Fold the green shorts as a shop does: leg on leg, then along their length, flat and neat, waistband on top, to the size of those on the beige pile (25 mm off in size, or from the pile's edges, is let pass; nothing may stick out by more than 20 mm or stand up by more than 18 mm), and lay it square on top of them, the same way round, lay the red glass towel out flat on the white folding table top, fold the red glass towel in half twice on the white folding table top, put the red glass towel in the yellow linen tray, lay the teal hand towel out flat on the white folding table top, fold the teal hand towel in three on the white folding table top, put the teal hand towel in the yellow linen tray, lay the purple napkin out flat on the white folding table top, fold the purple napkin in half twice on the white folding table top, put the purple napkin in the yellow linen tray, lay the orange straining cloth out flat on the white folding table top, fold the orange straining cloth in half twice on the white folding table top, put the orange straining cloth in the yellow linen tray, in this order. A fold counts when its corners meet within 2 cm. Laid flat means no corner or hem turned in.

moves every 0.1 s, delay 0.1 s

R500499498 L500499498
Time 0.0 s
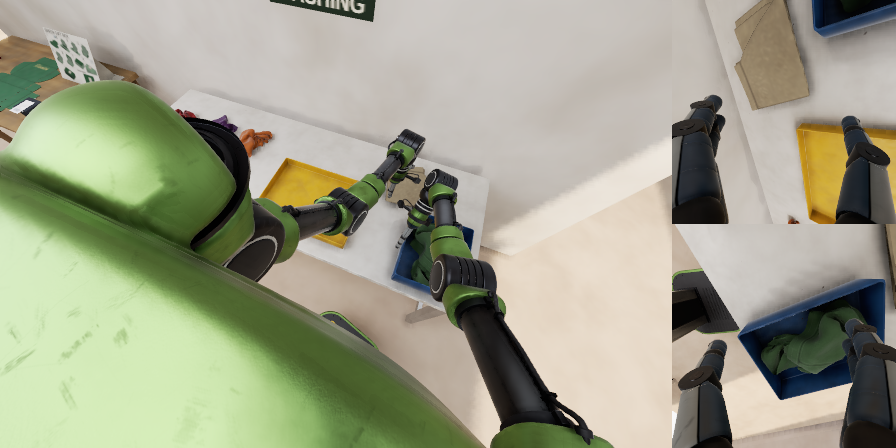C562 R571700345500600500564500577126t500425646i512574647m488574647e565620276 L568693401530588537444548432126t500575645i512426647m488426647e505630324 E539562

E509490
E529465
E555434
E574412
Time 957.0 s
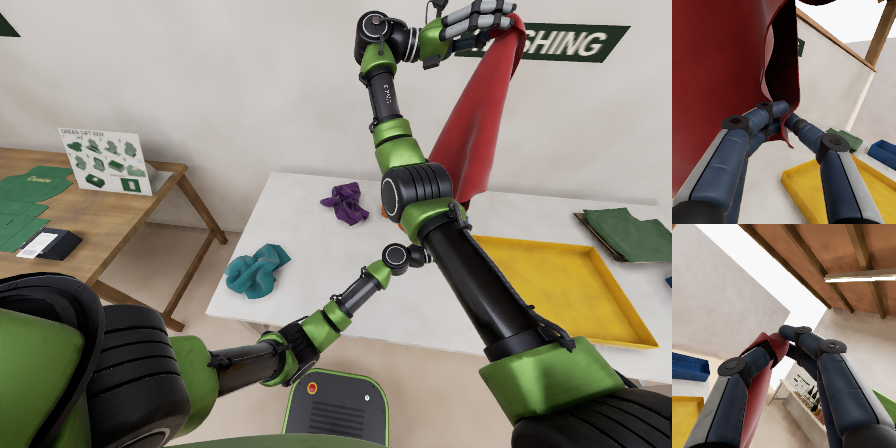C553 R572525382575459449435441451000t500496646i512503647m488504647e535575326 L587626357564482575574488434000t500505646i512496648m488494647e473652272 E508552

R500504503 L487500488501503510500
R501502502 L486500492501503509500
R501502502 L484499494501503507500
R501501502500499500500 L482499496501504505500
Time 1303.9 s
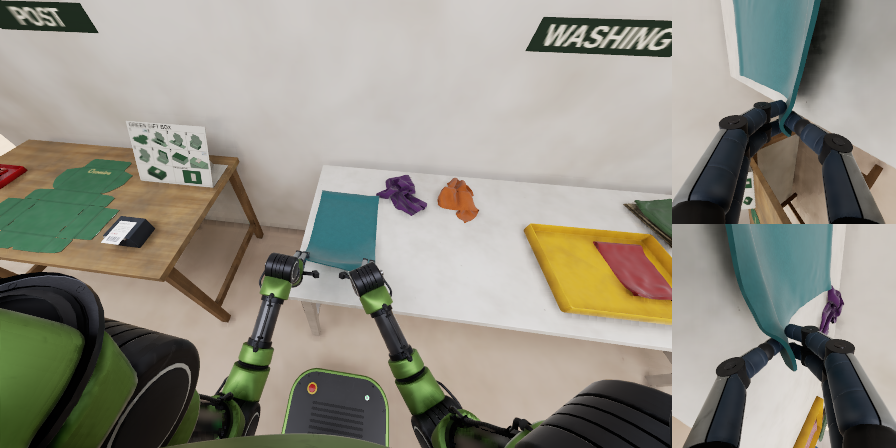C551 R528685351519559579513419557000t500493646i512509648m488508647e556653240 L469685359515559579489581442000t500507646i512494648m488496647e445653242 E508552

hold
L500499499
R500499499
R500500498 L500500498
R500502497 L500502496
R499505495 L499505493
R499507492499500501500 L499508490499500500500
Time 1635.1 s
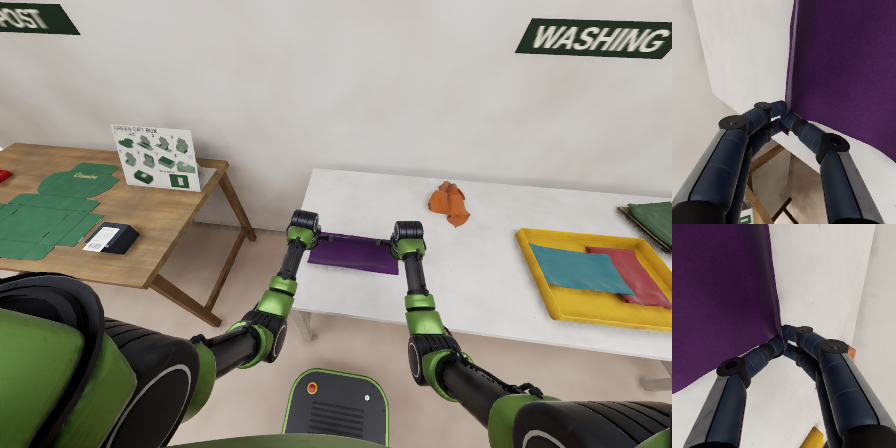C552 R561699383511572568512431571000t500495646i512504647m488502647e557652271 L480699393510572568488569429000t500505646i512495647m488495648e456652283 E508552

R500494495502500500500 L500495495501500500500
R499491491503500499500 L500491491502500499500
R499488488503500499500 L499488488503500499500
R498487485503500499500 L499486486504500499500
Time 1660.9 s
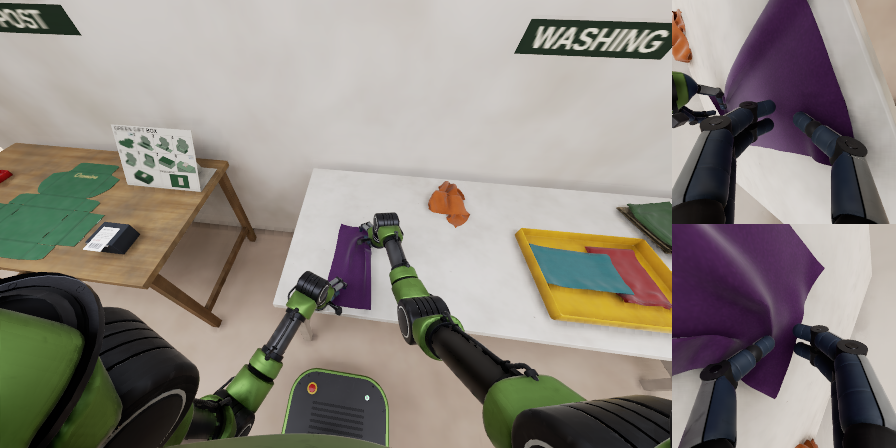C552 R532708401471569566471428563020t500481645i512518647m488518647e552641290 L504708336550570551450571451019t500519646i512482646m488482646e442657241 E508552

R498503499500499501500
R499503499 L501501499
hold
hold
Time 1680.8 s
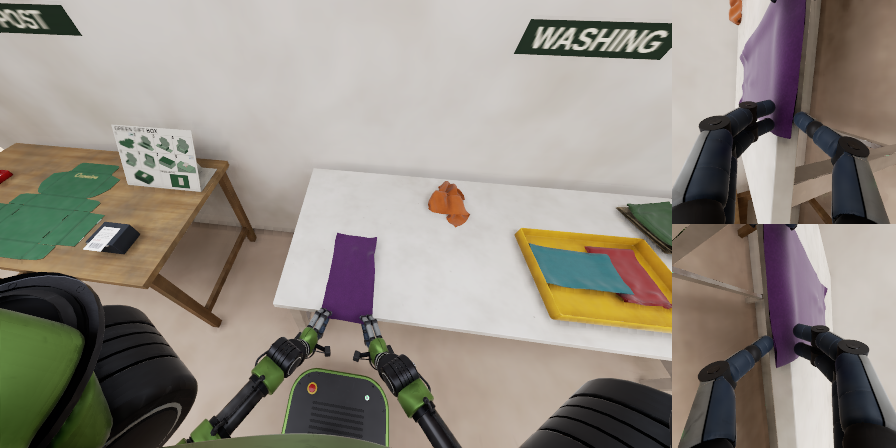C552 R526714309474538588505409541021t500480645i512518646m488518646e580646196 L492715314547539579494591459020t500519645i512482646m488483647e419644213 E508552

L500500502i500501500
R500500501
hold
hold
hold
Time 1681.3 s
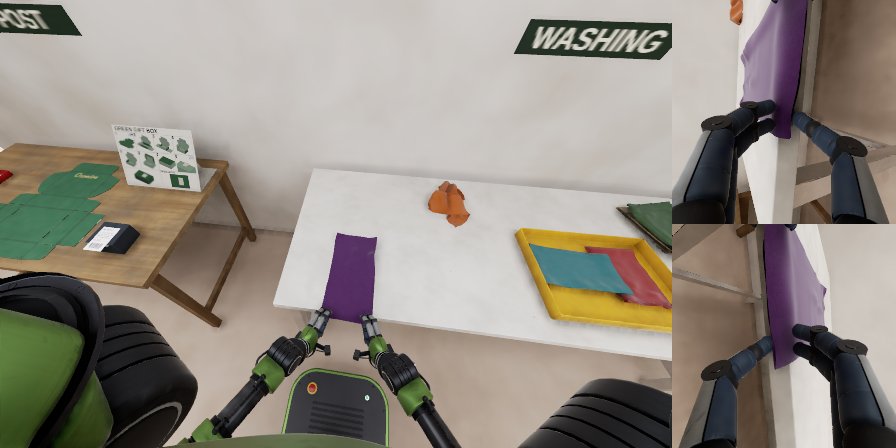C552 R526714309473538589505409541018t500482645i512517646m488517647e579646196 L492715314547539579494591459018t500518645i512483647m488483647e419645213 E508552

R500499501501500500500t500502499i500499500m500498499 L500499501501500499500t500497499i500503499m500502499
R500498502502500500500t500505498i500496499m500495498 Lt500492497i500507498m500506498
R500497502503500500500t500504500i500496500m500496500 L500498501502500499500t500488496i500510497m500510497
R500497502503500500500t500500501i500499500m500499500 L500496501503500499500t500489496i500509497m500509497
R500496502t500503499i500497499m500497499 L500495501501500499500t500492497i500507498m500508498
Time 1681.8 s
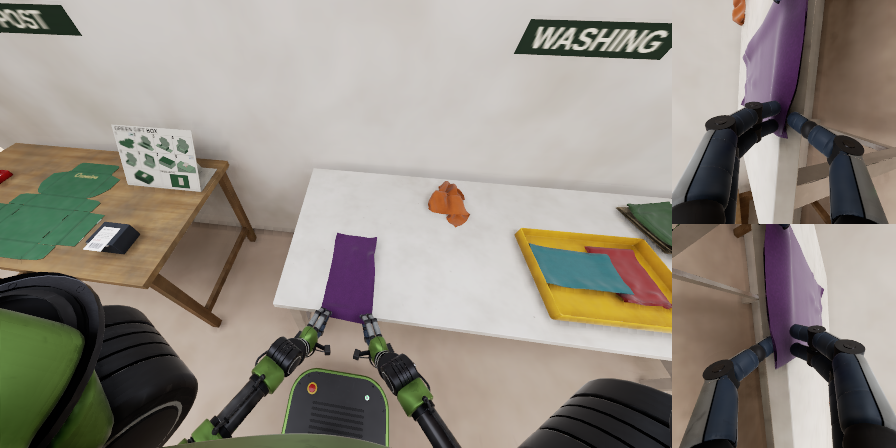C552 R526714310473536589505408539011t500486645i512514646m488513646e579646196 L492714315548537580495592461004t500510643i512490645m488489645e419645213 E508552

R500495501499500500500t500504500i500496500m500496500 L500495501499500500500t500495498i500505498m500506498
R500495500 L500496500498500500500i500504499
R500496500498501500500i500497501m500497501 L501496500t500495499m500506498
Rt500503501i500496501m500496501 L501497500499500500500i500504499
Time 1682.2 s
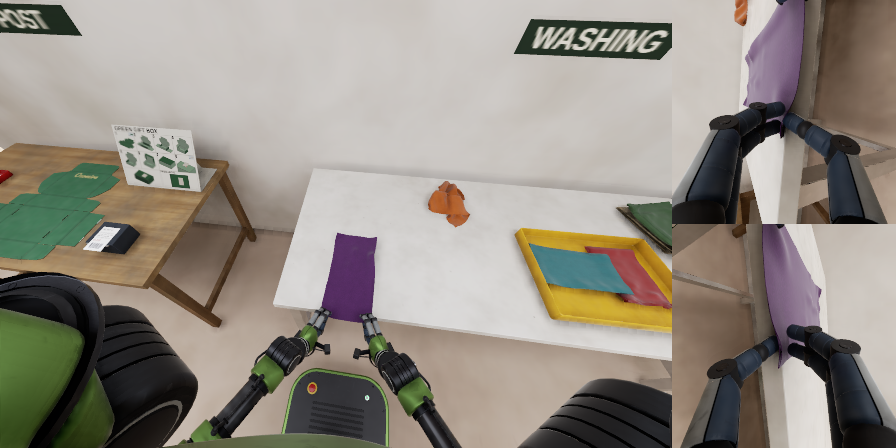C552 R526712310473536589505408539005t500489645i512511646m488510646e579646196 L492713315548537580495592460000t500508642i512493644m488491644e419644212 E508552

R500498500499500500500t500504500i500496500m500495500 L500499500
Ri500495500m500495500 Lt500495498i500505499m500506499
Rt500505500i500494500m500494500 Lm500506498
Rt500505500m500493499 Lt500494497
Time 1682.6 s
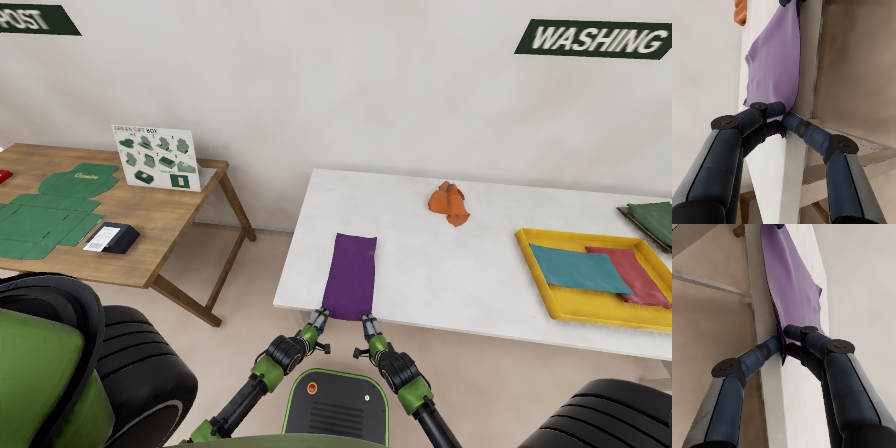C552 R526712310474537589505408540000t500491646i512508647m488508648e579646195 L492712315548537579495591460000t500507642i512493645m488492645e419644212 E508552

Rt500501500i500493500m500492499 Li500505498m500506498
Rt500506497i500495498m500493497
Rt500512495i500491496m500489495
Rt500518492i500488494m500486493
Rt500518492i500488494m500485493 Li500505498
hold
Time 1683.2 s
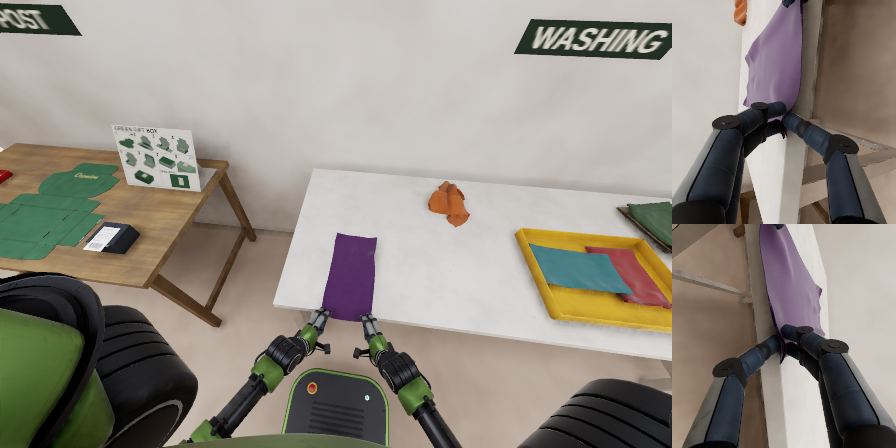C552 R526712310474537589505408540000t500490647i512504647m488507649e579646195 L492712315548537579495591460000t500507642i512494645m488493645e419644212 E508552

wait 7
R500498501 L500497501499500500500
R500494501499500500500 L500493502
R501489502498500501500 L500488503498500500500m500506498
R501485503497500501500 L500485504498500501500
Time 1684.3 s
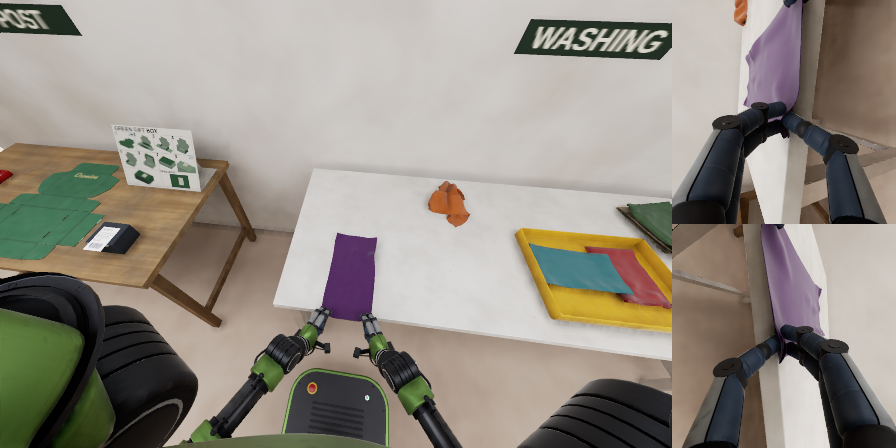C552 R526711310474538589505409540000t500490647i512504647m488507649e579646195 L492711315548538579495591459000t500507642i512494645m488493645e420644212 E508552

R501483505497500501500 L500483505498501501500
R502483506 L500483506498501501500t500494498
R502484508498500500500 L501484508498500500500
R502484510 L502484510498500500500i500505498
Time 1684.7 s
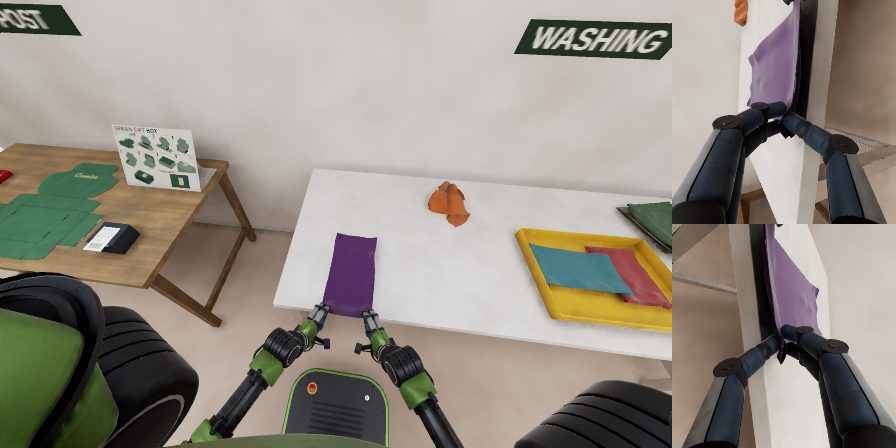C552 R527705312473540588506410543000t500490647i512504647m488507649e577646194 L492705317548541578494590457000t500507642i512494645m488493645e422644211 E508552

R502485512499500500500 L503486512t500493497m500506497
R502486513499500500500 L503487513499500500500
R503487513 L503488514499500500500i500506498
R503488513498500500500 L502488514498500500500
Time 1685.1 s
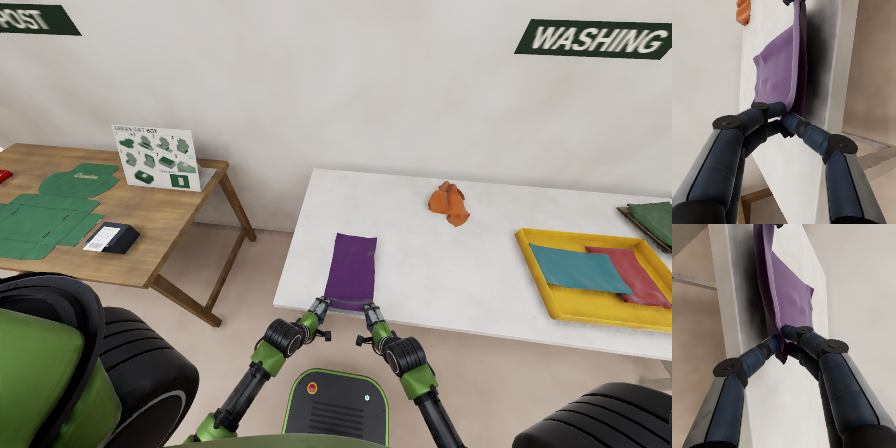C552 R528700316473542587506411545000t500490647i512504647m488507649e573647195 L493700321548542577494589455000t500506643i512494645m488493645e425646212 E508552

R502488514 L502487515
R502488514 L502488514
R502488514499500501500 L503487514499500501500m500507497
R502487514 L503487513
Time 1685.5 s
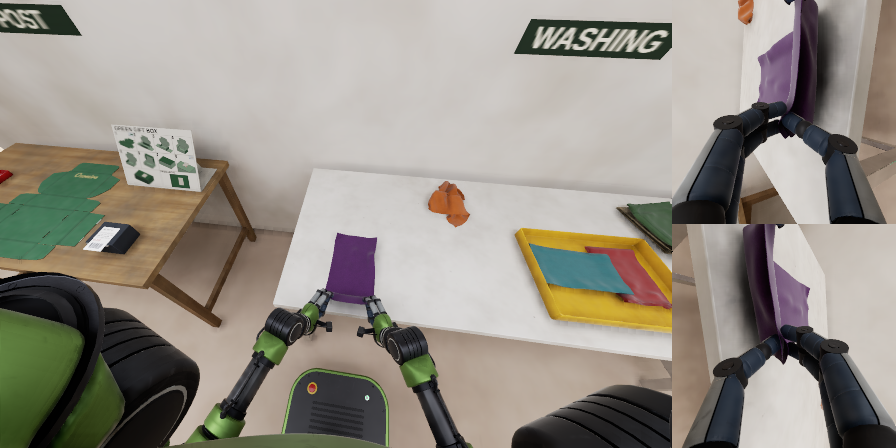C552 R528696321473543586506411546000t500490647i512504647m488507649e570649198 L494696326548543576494588453000t500506643i512494645m488493645e429648214 E508552

R502487513499500500500 L502487513
R502487513499500500500 L502488514499500500500
R503488513 L502488514
R503488513499500500500 L502488514499500500500
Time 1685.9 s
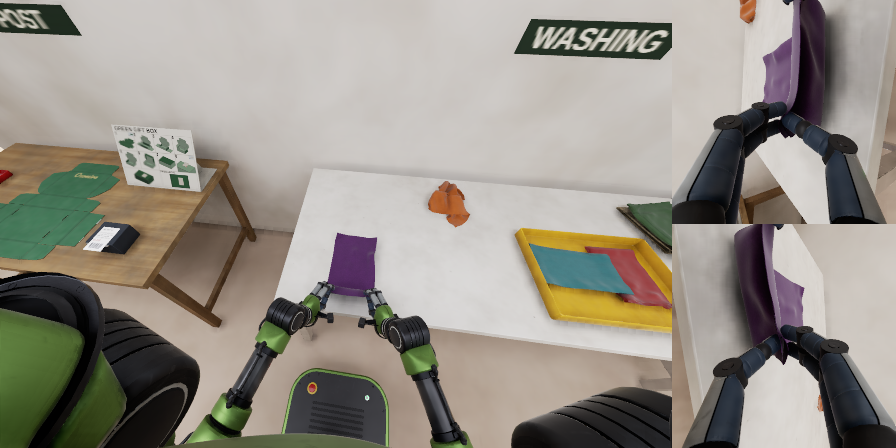C552 R529692325473544586506412547000t500490647i512504647m488507649e567651202 L495692331548545576493588452000t500506643i512494645m488493645e432650218 E508552

R503488514499500500500 L502488513
R503488514499500500500 L502488514499500500500
R503489514499500500500 L503489514498500500500
R503489514498500500500 L503489515
